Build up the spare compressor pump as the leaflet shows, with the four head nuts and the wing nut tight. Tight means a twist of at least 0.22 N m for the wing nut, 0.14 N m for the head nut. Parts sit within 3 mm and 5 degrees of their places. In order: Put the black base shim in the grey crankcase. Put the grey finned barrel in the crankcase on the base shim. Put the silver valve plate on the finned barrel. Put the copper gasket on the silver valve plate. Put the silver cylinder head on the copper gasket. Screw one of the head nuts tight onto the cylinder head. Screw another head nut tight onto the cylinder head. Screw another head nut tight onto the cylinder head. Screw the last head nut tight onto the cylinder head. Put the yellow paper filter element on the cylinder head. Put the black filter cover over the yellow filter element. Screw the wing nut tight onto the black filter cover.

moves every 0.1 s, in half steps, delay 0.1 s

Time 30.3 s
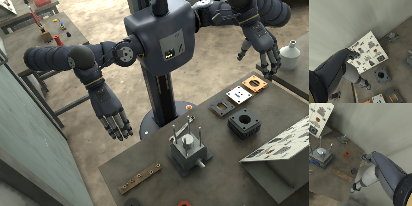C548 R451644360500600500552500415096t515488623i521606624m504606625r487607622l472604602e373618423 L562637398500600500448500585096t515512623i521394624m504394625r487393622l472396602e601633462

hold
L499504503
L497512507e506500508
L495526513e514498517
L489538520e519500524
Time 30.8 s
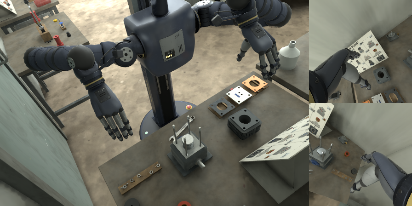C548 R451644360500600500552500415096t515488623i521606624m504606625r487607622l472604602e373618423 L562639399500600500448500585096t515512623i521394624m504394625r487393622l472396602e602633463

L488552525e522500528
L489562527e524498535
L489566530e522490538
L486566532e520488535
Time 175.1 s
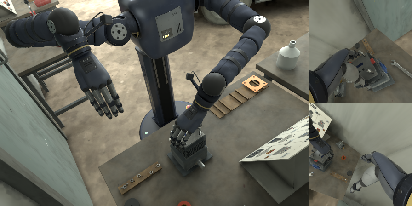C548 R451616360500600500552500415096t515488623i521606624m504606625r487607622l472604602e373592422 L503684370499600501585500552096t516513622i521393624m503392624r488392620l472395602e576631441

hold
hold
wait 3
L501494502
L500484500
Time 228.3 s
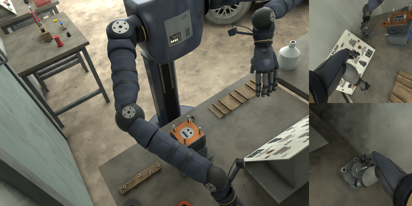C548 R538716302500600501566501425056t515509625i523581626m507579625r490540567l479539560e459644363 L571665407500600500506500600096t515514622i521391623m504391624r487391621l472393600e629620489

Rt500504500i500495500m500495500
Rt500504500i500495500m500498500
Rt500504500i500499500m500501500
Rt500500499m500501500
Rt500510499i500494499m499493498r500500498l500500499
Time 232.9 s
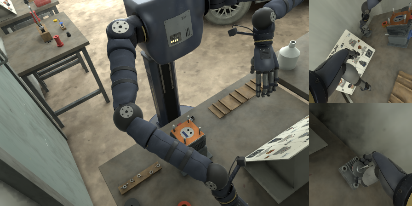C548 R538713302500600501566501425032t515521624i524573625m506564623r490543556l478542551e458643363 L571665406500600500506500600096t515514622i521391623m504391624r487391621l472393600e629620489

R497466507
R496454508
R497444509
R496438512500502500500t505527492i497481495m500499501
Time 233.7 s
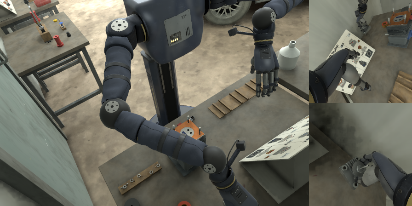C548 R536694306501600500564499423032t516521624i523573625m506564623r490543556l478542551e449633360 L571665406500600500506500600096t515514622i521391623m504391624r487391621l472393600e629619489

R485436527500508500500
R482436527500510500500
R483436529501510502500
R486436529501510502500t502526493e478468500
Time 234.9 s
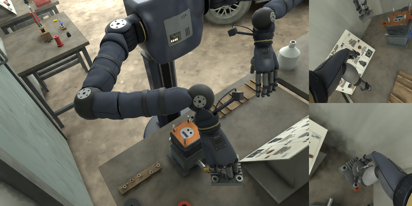C548 R525663327500600499533499405032t516521624i523573625m506564623r490543556l478542551e436619360 L571665406500600500506500600096t515514622i521391623m504391624r487391621l472393600e629620489

R475476544502532499500
R471482547503532501500
R471490549501530502500
R473494553501530502500e509492499
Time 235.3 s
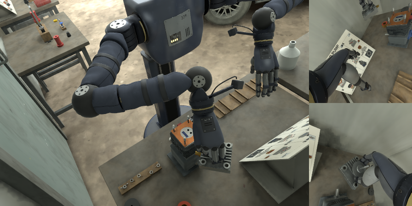C548 R519658336500600499509499400032t515521624i523573625m506564623r490543556l478542551e436617361 L571665406500600500506500600096t515514622i521391623m504391624r487391621l472393600e629620489

R473496553501532502500
R472494554501532502500e512474499
R473496555501530502500e513458501
R475496556501530502500e516454501
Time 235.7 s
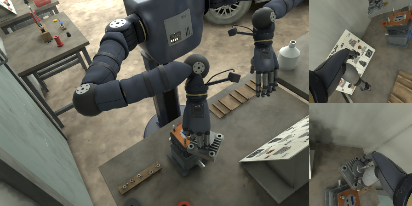C548 R513658348500600499486499401032t515521624i523573625m506564623r490543556l478542551e437615360 L571665406500600500506500600096t515514622i521391623m504391624r487391621l472393600e629620489

R475498556503532501500e518456502
R476500553503532501500e519454504
R475500551501532502500e521452505
R473500553501530502500e522454507
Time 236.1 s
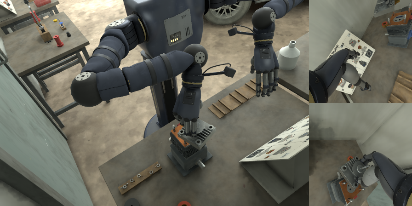C548 R508658359500600499463499407032t515521623i523573625m506564623r490543556l478542551e440605361 L571664406500600500506500600096t515514622i521391623m504391624r487391621l472393600e629619489

R477500548501526502500e520458508
R481504540501524502500e520464508
R488508528501516502500e516474506
R495508513503508501500e511482505
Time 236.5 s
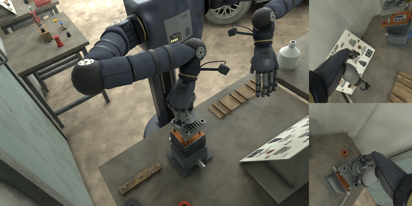C548 R503659369499600499445499416032t515521623i523573625m506564623r490543556l478542551e444597362 L571665407500600500506500600096t515514622i521391623m504391624r487391621l472393600e629620489

hold
R500500500
hold
hold
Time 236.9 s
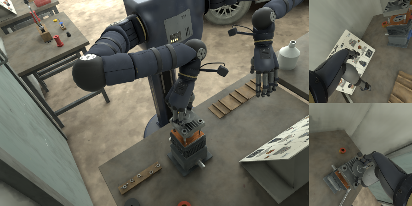C548 R502660371499600500442500418032t515521623i523573625m506564623r490543556l478542551e445595363 L571665406500600500506500600096t515514622i521391623m504391624r487391621l472393600e629620489

hold
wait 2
R499498503498500501500e505490504
Re506484505
R502498503501500502500e506482505
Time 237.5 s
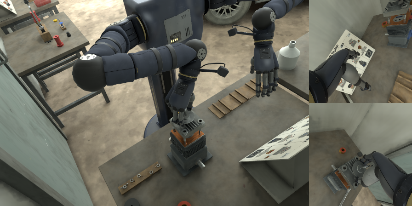C548 R502661371499600500442499418032t515521623i523573625m506564623r490543556l478542551e446594363 L571665406500600500506500600096t515514622i521391623m504391624r487391621l472393600e629620489

R501498502502500503500e509482506
R499500503501498504500e509482506
R499500503501498504500e509482506
Re509484506
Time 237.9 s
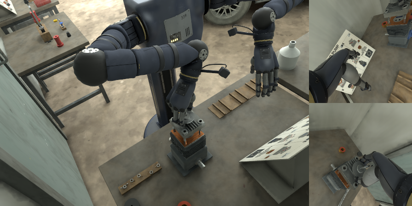C548 R502661371496600501443499418032t515521623i523573625m506564623r490543556l478542551e448590364 L571665406500600500506500600096t515514622i521391623m504391624r487391621l472393600e629620489

R499498503501500502500e506484505
R497498502501500502500e506482508
R498498501501500502500
Re503490505
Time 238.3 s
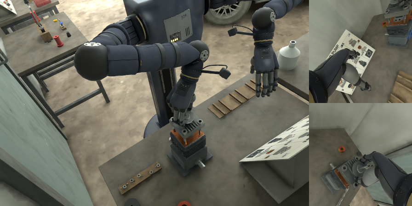C548 R502662372494600502443498418032t515521623i523573625m506564623r490543556l478542551e449587365 L571665406500600500506500600096t515514622i521391623m504391624r487391621l472393600e629620489

hold
R498494501
hold
hold
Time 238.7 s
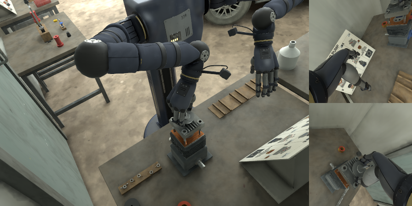C548 R502662372494600502443499418032t515521623i523573625m506564623r490543556l478542551e450586366 L571665406500600500506500600096t515514622i521391623m504391624r487391621l472393600e629620489

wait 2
R500498500
R500500500
hold
R498498501
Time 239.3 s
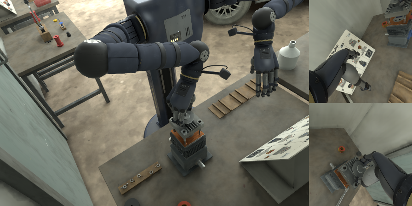C548 R502662372494600502443499418032t515521623i523573625m506564623r490543556l478542551e449586366 L571665406500600500506500600096t515514622i521391623m504391624r487391621l472393600e629620489

R498498501
R500502500
R500504500
R500504500
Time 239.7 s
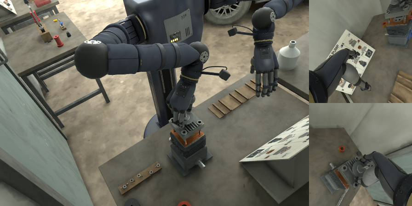C548 R501663372494600502443499418032t515521623i523573625m506564623r490543556l478542551e450586365 L571665406500600500506500600096t515514622i521391623m504391624r487391621l472393600e629620489

R498502501
R498504501
R499504503
R501504502
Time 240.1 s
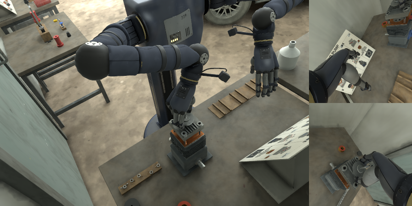C548 R501664371494600502443498418032t515522623i523573625m507564623r490543556l478542551e450587365 L571665406500600500506500600096t515514622i521391623m504391624r487391621l472393600e629620489

R501506502
R501506502
R500506500
R500508500
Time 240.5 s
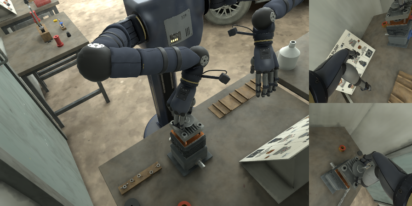C548 R501666372494600502443498418032t515522623i523573625m507564623r490543556l478542551e451588365 L571665406500600500506500600096t515514622i521391623m504391624r487391621l472393600e629620489

R498508501
R498506501
R498506501
R498508501
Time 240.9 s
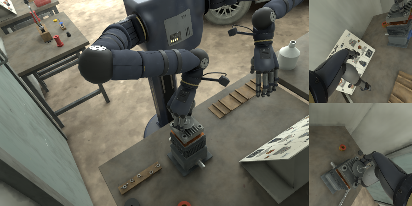C548 R501669371494600502443499418032t515522623i523573625m507564623r490543556l478542551e451590364 L571665406500600500506500600096t515514622i521391623m504391624r487391621l472393600e629620489

R500510500
R500510500
R500508500
R501506502
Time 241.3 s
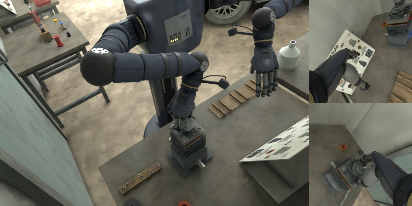C548 R501672371494600502443499418032t515522623i523573625m507564623r490543556l478542551e452591364 L571665406500600500506500600096t515514622i521391623m504391624r487391621l472393600e629620489

R501506502
R501506502
R501504502
hold
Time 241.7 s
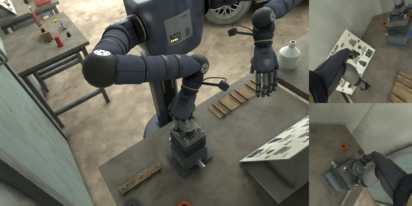C548 R501673371494600502443498418032t515522623i523573625m506564623r490543556l478542551e453593363 L571664406500600500506500600096t515514622i521391623m504391624r487391621l472393600e629620489

R500496500
hold
hold
hold
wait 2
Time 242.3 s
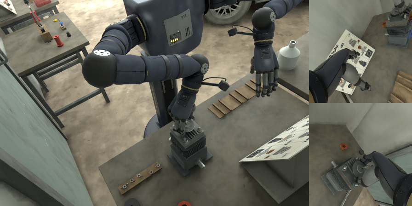C548 R501673371494600502443499418032t515522623i523573625m506564623r490543556l478542551e453593363 L571665406500600500506500600096t515514622i521391623m504391624r487391621l472393600e629620489

Rt503525493m500500502
R502500499t501512497i499491498m500500501
R502502496t500499500i500500501m500499500
Rt500499500i500502500m500502500
Rt500498500i500503500m500504501
Rt500498500i500503500m500505501
Rt501493500i500509500m501517502r500499502l501499502
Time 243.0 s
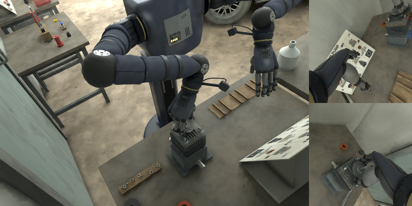C548 R502674371494600502443499418036t514518623i523575625m506564622r490543556l478542551e452593363 L571664407500600500506500600096t515514622i521391623m504391624r487391621l472393600e629620489

Rt501488500i500511500m501525502r500499503l500499503
Rt500492501i500506500m501525502r500498507l501497504
Rt499493501m500508501l501499505
Rt499494501m499498501r500500503
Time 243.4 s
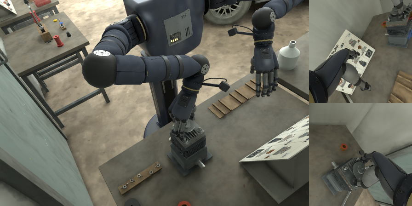C548 R502674370494600502443498418060t516512624i523585625m507588625r490541560l478540554e453593363 L571665406500600500506500600096t515514622i521391623m504391624r487391621l472393600e629620489

Rt498493500i501500500r500500502l500500503
R501494504500498500500m500497500r500500502
R499484503t497494500l500500502
R499470503499496498500r500500502
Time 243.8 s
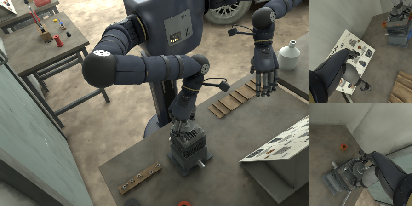C548 R502673371494600502443499418063t517507625i524585625m506586626r490540564l478539558e452593363 L571665406500600500506500600096t515514622i521391623m504391624r487391621l472393600e629620489

R498456501498494497500t499501500
R496444501497494495500t501504500
R497438499498494494500t501504500
R497442495499490496500
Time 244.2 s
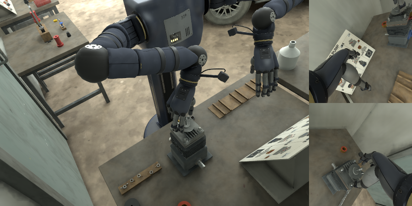C548 R502664371497600500446499416064t514506625i524585625m507585625r490540566l478539559e448588365 L571665407500600500506500600096t515514622i521391623m504391624r487391621l472393600e629620489

R495452489499486496500
R490472482499480498500t500501500
R484490477499474498500e450500508
R482496474500470500500
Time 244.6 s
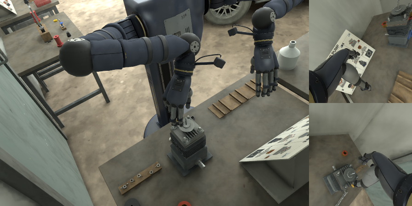C548 R501654369499600500456499410062t515508625i524585625m507585625r490540566l478539559e439585367 L571665407500600500506500600096t515514622i521391623m504391624r487391621l472393600e629620489

R479496473500470500500
R479496473500470500500
R479498473500470500500
R481498472499468498500
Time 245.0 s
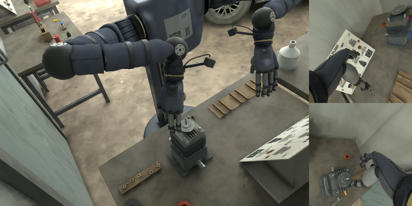C548 R496653363500600500477500403062t515508625i524585625m507585625r490540566l478539560e426588369 L571665407500600500506500600096t515514622i521391623m504391624r487391621l472393600e629619489

R482498471499468498500
R482498471500470500500
R482498471500470500500
R482496471500470500500
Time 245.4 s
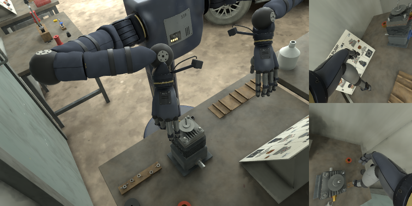C548 R492653356500600500501500400062t515508625i524585625m507585625r490540566l478539560e412594373 L571665407500600500506500600096t515514622i521391623m504391624r487391621l472393600e629619489

R481496472499470498500
R479496473499470498500
R476496473500470500500
R477496470498470501500
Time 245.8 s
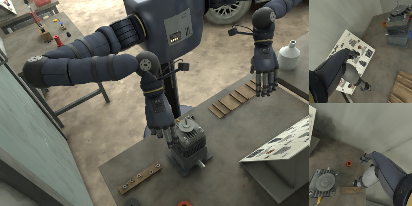C548 R488652350500600500524500403062t515508625i524585625m507585625r490540566l478539560e401601379 L571665407500600500506500600096t515514622i521391623m504391624r487391621l472393600e629619489

R479498470500470500500
R485498474500474500500
R488498479500478500500
R491500487500484500500
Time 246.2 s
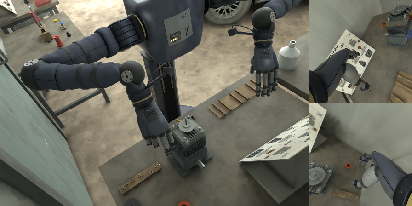C548 R484652344500600500544500410062t515508625i524585625m507585625r490540566l478539560e393607384 L571665407500600500506500600096t515514622i521391623m504391624r487391621l472393600e629619489

R494500492499490498500
R498500497499494498500
hold
hold
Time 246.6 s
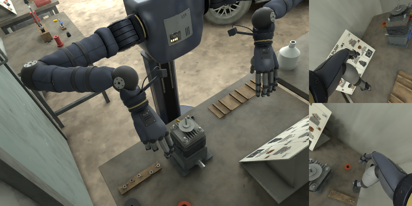C548 R482652342501600499552499415062t515508625i524585625m507585625r490540566l478539560e391609386 L571665407500600500506500600096t515514622i521391623m504391624r487391621l472393600e629619489

B499500500
B490500500
B476500500
B465500500
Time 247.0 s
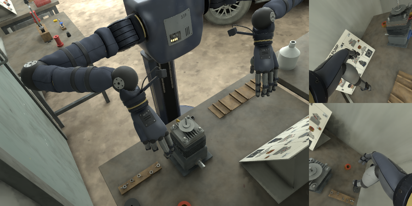C548 R482652342501600500552500415062t515508625i524585625m507585625r490540566l478539560e391609387 L570665407499600500506500600096t515514622i521391623m504391624r487391621l472393600e628619490

B463500500
B471500499
B486500499
hold
